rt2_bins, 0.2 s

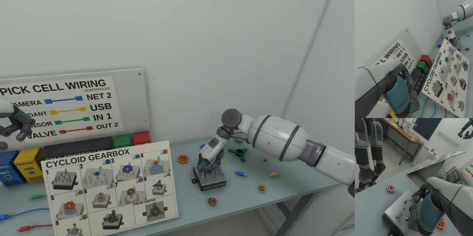R 545 -390 922, -1 0 -100, -5 100 0, 10, tips 24 37 133, 26 81 135, 9 54 91. L 643 217 1228, 0 0 -100, -65 76 0, 8, tips 24 -38 133, 26 -79 136, 9 -54 93. Base. Camera 129 -38 1553, 75 -35 -56, -42 -91 0

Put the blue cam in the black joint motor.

0 128 128 130 128 128 128 232 128 128 128 128 128 128 128 128 129 128 128 128 128 128 128 237 128 128 128 128 128 128 128 128 128 128 128 128
